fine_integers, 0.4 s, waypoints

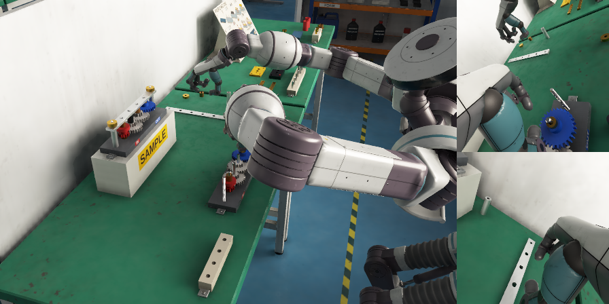R 932 -284 104, 7 0 -100, 100 6 7, 24, tips 24 27 133, 25 88 135, 9 54 93. L 684 33 105, 8 -1 -100, -68 73 -6, 18, tips 25 -31 134, 27 -83 136, 9 -55 84. Base. Camera 266 1194 877, 30 -78 -55, -93 -36 0
93246,-28401,10414,21169,22529,811,2396,2438,2699,13340,2489,8833,13522,873,5437,9321,68396,3288,10546,-11244,28580,-641,1774,2487,-3072,13410,2680,-8300,13585,863,-5473,8437,0,0,0

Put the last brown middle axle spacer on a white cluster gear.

100754,-42587,5414,21011,22419,976,2428,2419,2702,13309,2489,8933,13522,874,5440,9347,81465,10111,14585,-11727,28735,-895,1603,2387,-3272,13310,2580,-8400,13485,863,-5387,9232,1,13,1
